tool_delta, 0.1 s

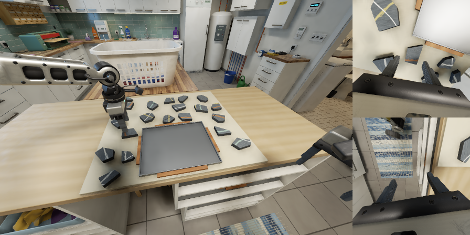R 364 299 129, 0 100 0, -40 0 92, 80. L -213 337 361, 0 100 0, 25 0 -97, 60. Base. Head 6 40. Camera 412, 0 64 77, 100 0 0

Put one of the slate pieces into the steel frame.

L498504516499501501500 B500500500 E499500
